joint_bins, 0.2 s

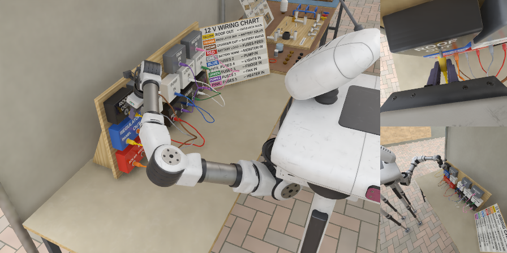R joints -45 109 73 96 90 89 125, 818 -63 314, 45 0 -90, 0 -100 0, 16. Torso joints 658. Base. Camera 116 751 1051, 39 -69 -61, -88 -46 -4

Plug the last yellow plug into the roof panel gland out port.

128 128 128 127 128 128 128 0 128 128 128 128
